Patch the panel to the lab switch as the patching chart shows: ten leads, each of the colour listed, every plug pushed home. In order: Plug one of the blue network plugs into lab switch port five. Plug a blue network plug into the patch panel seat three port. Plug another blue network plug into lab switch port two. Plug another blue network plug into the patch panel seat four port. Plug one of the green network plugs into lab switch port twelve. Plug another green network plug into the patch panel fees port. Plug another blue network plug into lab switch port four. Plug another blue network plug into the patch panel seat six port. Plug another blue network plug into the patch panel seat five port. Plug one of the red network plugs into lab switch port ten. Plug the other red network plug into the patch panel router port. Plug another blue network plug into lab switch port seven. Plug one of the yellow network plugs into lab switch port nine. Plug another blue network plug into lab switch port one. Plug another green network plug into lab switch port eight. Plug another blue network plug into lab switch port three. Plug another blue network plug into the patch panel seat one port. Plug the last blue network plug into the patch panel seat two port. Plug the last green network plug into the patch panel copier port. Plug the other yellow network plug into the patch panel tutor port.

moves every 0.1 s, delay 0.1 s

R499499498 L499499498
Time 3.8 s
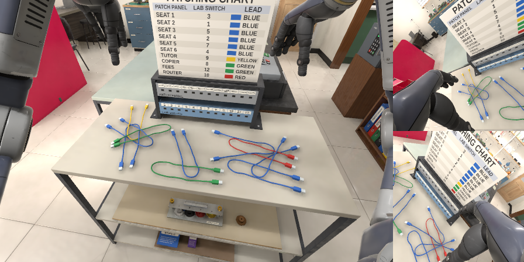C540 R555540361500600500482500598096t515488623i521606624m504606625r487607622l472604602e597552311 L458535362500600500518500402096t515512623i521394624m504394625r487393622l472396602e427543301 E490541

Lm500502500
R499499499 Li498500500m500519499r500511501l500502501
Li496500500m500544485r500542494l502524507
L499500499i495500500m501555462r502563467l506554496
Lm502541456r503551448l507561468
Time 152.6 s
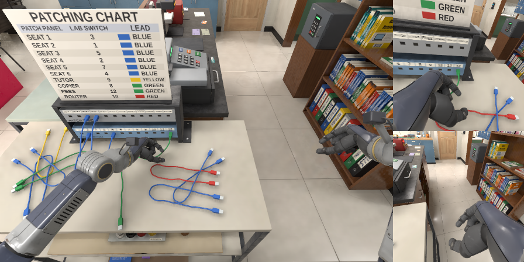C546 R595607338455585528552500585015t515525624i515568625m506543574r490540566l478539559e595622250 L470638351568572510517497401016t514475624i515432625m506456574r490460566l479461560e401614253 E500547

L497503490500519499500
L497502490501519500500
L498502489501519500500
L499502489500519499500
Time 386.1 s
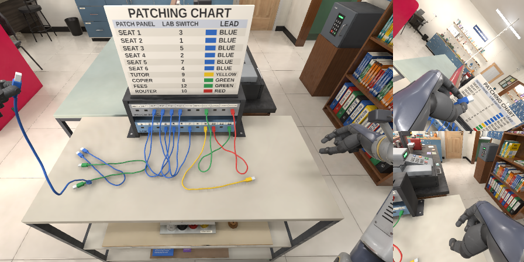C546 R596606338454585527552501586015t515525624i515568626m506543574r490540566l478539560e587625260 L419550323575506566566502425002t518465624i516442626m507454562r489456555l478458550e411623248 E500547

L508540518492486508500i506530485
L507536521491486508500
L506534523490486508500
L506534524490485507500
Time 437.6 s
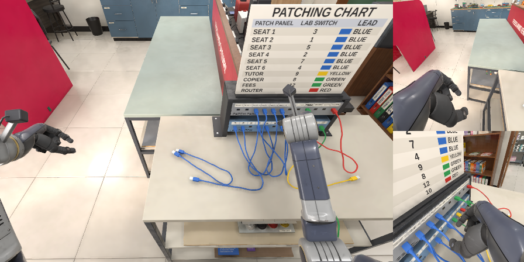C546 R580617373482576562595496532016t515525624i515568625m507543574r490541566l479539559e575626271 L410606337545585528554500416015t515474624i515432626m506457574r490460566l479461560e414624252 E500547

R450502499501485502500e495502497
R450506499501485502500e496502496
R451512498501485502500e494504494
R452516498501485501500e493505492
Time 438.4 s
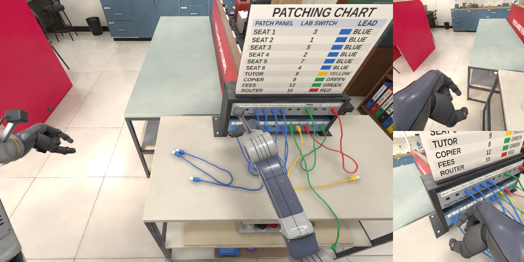C546 R536629372453573549571498570016t515525624i515568625m507543574r490541566l479539559e569630264 L410606337545585528554500416015t515474624i515432626m506457574r490460566l479461560e414624253 E500547

R459529500500486502500
R457526499501485502500
R455522497501485501500e501498507
R454519496500486501500
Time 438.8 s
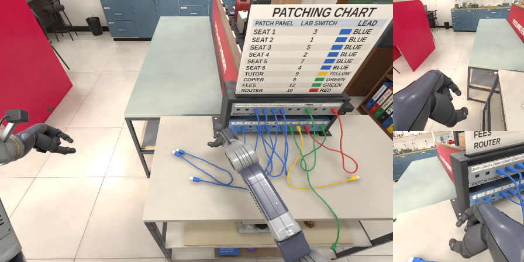C546 R516642371442572538554500584016t515525624i515568625m507543574r490541566l479539559e567631263 L410606337545585528554500416015t515474624i515432626m506457574r490460566l479461560e414624252 E500547

R460518497500488502500
R467518499500490502500
R478519500500494501500
R489519500
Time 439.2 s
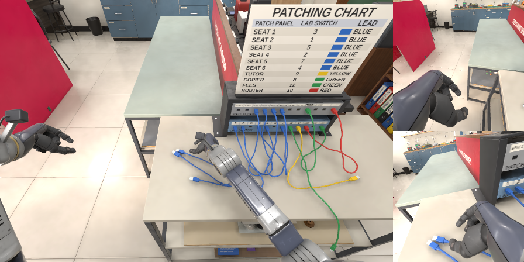C546 R500650370435571528540500592016t515525624i515568625m507543574r490541566l479539559e567629267 L410606337545585528554500416015t515474624i515432626m506457574r490460566l479461560e414624252 E500547

R496515500
R499510500
hold
hold
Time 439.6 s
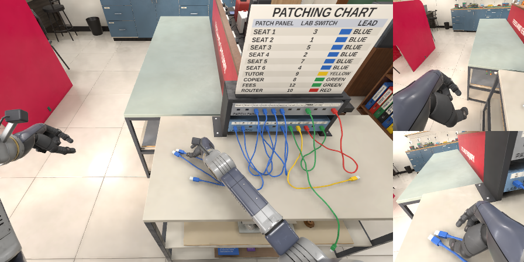C546 R497657370435571527538501592016t515525624i515568625m507543574r490541566l479539559e565629268 L410606337545585528554500416015t515474624i515432626m506457574r490460566l479461560e414624252 E500547

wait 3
R502500499
hold
R501499499
hold
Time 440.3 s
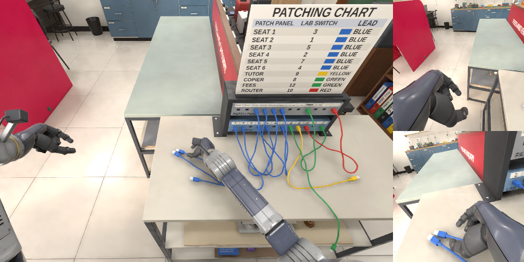C546 R497657370435571527539501592016t515525624i515568625m507543574r490541566l479539559e565629268 L410606337545585528554500416015t515474624i515432626m506457574r490460566l479461560e414624252 E500547

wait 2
Re509496507
Re516493512
Re518491514
R501500499500499500500e518490515
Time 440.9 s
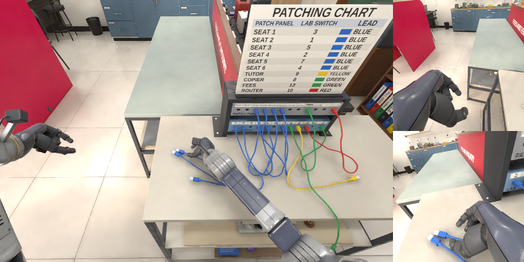C546 R497657370435571527539500592016t515525624i515568625m507543574r490541566l479539559e569628270 L410606337545585528554500416015t515474624i515432626m506457574r490460566l479461560e414624252 E500547

Re518488516
Re518486518
Re517484519
Re516483520
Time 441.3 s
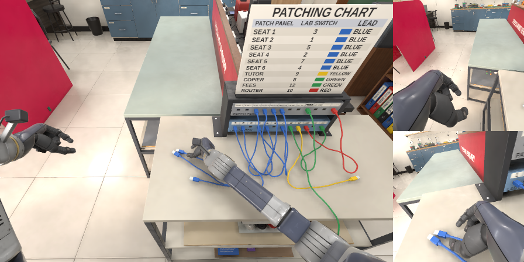C546 R497657370435571527538500593016t515525624i515568625m507543574r490541566l479539559e576623277 L410606337545585528554500416015t515474624i515432626m506457574r490460566l479461560e414624252 E500547

Re514482520
hold
hold
hold
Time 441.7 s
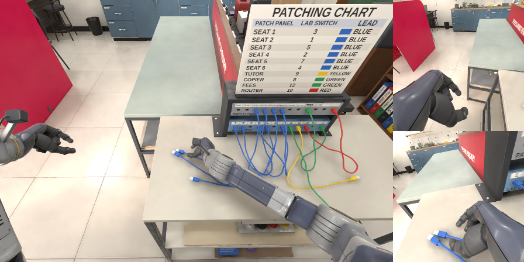C546 R497657370435571527538500593016t515525624i515568625m507543574r490541566l479539559e582617283 L410606337545585528554500416015t515474624i515432626m506457574r490460566l479461560e414624252 E500547

R499499499t500501500i500499500e500498503
R494501502t500505500i500495500e495497507
R488502505t500509500i501491500e489497511
R483503507501500500500t501504499i501496499e484497513
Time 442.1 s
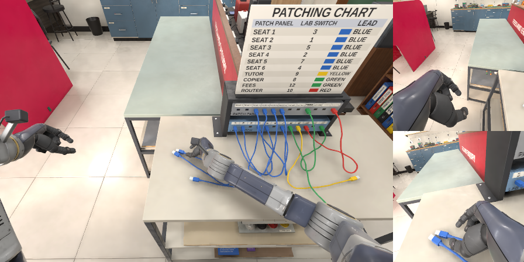C546 R495657371435571526538501593011t515528624i515566625m507543574r490541566l479539559e581616285 L410606337545585528554500416015t515474624i515432626m506457574r490460566l479461560e414624252 E500547

R481504508t501514496i502486495m500500497r500500498l500501498
R485505506t500503500i500496500m499500500r500500501l500500501
R491506503t500499502i500501502r500500501l500500501
R496506501t499497502i499503502
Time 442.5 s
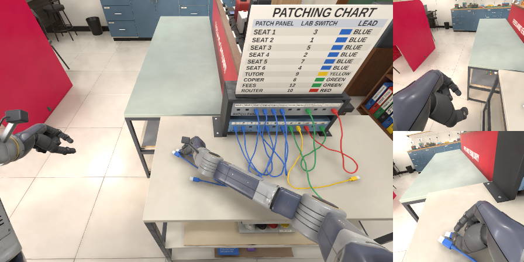C546 R488660374435571527538500593000t515537623i516556624m506543573r490540566l479539559e575615289 L410606337545585528554500416015t515474624i515432626m506457574r490460566l479461560e414624252 E500547

R499506499t500502501i500499501
R500503502t501513496i502487496m501500499r500500499l500500499
R498501506t503524490i505476489m501500497r500500497l501500497
R497500510t501516494i503484494
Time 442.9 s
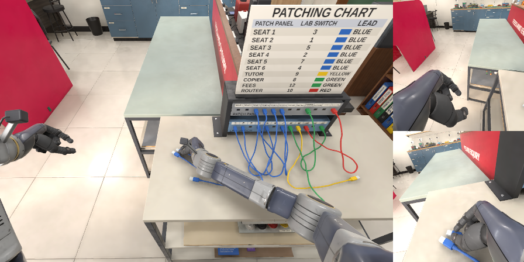C546 R487662376434571527538500593000t516540623i517552624m506543574r490540566l479539559e572616290 L410606337545585528554500416015t515474624i515432626m506457574r490460566l479461560e414624253 E500547

R497500512t500509497i501492497m500500497r500500497l501501497
R496500513t500513495i502488495m500500497r500500497l501500497
R497499510t500509497i501491497m500500497l500500498
R499494505t500507498i501495498m500500499r500500499l501500500
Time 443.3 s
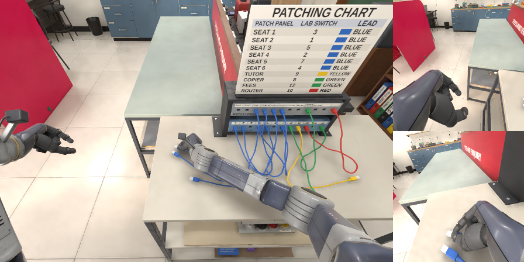C546 R485662381435571527538500593000t516540623i517552624m507543570r490540562l479539555e569613294 L410606337545585528554500416015t515474624i515432626m506457574r490460566l479461560e414624252 E500547

R502489499t500499500i500503500m500500502r500500502l500500502e505495504
R512487494t499490501i498512501m500500505r500499503l500499503
R520490491t499493501i499508501m500500505r500499503
R522493490t500487501i499513501m500500502r500500502l500500502
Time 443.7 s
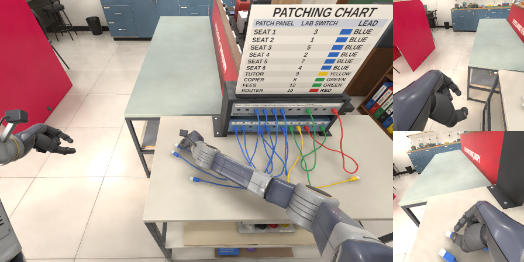C546 R488658380435571527538500593001t515535624i516559625m507543572r490540564l479539557e571612294 L410606337545585528554500416015t515474624i515432626m506457574r490460566l479461560e414624252 E500547

R519495491t500492500m500500501
R511497494r500501501l500500501
Rl500500501
Rr500500501
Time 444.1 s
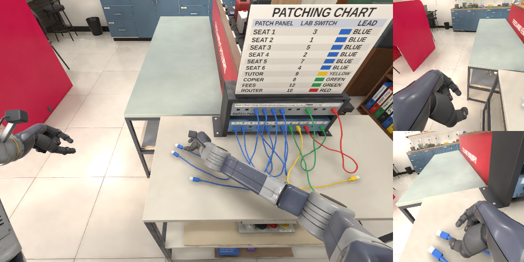C546 R494656378435571527538500593015t515526624i516568626m507543574r490540565l479539559e578614290 L410606337545585528554500416015t515474624i515432626m506457574r490460566l479461560e414624252 E500547

hold
hold
R497502501500502500500
R492505503500505500500i500499500
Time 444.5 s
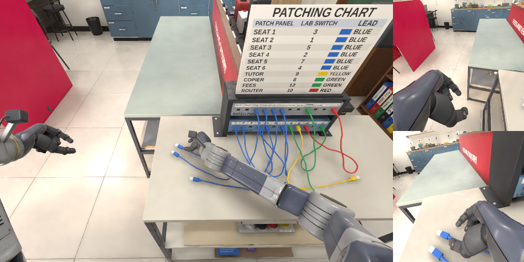C546 R494656378435571527538500592015t515526624i515568626m507543574r490540566l479539560e578614290 L410606337545585528554500416015t515474624i515432626m506457574r490460566l479461560e414624252 E500547

R485509505500507500500e477502507
R483512506500508500500e473501509
R486513505500507500500t500505499i500494498m500500499r500500499l500500499e476501506
R492513503t500503500i500496500m499500500r500501500l501500500e483501503
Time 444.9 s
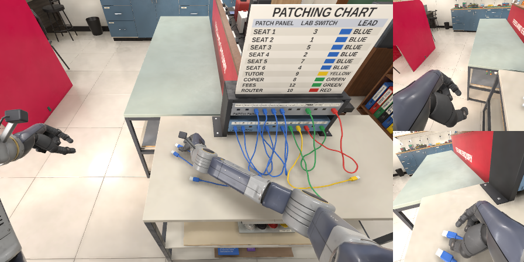C546 R487661381438571533547500588015t515526624i516567626m507543574r490540566l479539560e569614292 L410606337545585528554500416015t515474624i515432626m506457574r490460566l479461560e414624252 E500547

R497510501500502501500t500504500i500496500r500501500e490500502
R499506500i500498501m500500501r500500501
R500505499t499503500i500496500
Rt499503500i500496500
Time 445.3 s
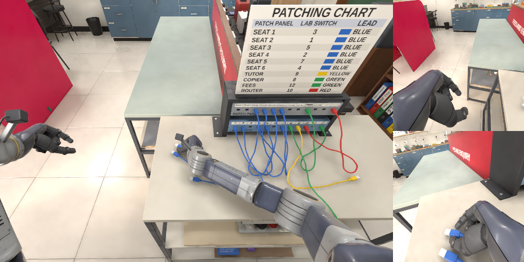C546 R485664382438570535550500587008t516530624i516563626m506543574r490540566l479539560e564615293 L410606337545585529554500416015t515474624i515432626m506457574r490460566l479461560e414624253 E500547

Rt499504500i500495500
Rt499504500i500495500
Rt498504500i500494500
Rt499504499i500494498r500500499
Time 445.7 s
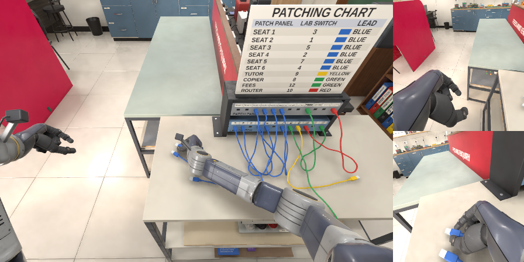C546 R486664382438570536550500587004t517532625i516559626m506543575r490540566l479539560e564615293 L410606337545585528554500416015t515474624i515432626m506457574r490460566l479461560e414624253 E500547

R500503497t500515494i502484493m500500497r500500497l500500498
R500502497t502525489i505475487l500500497
R501497497t502528488i505473486m500500497r500500497
R501493497i505474487m500500497r500500497l501500497
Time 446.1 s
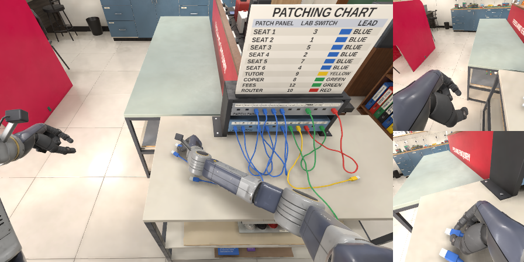C546 R486664382438570535550500587001t517534624i516557625m507543572r490540564l479539557e564615293 L410606337545585528554500416015t515474624i515432626m506457574r490460566l479461560e414624252 E500547

R501488498t501524491i504477490m500500497r500500497
R501488499t501516495i502485494m500500497r500500497l501501498
R501492499t501511497i501488496m500500497r500500497l500500498
Rm500500497l500500498
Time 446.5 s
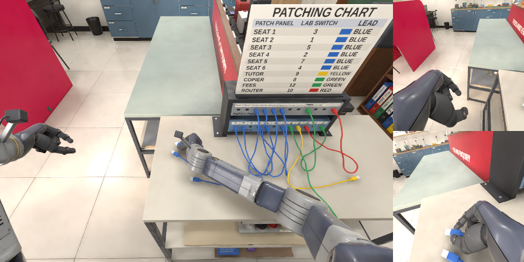C546 R486660381438571535550501587001t515534624i516557625m507544568r491540560l480539554e565614293 L410606337545585528554500416015t515474624i515432626m506457574r490460566l479461560e414624252 E500547

Rt502512496m500500497r499501497l500500498
Rm500500497
R502498499
R505494499500502500500m500501498r500501499l500501499
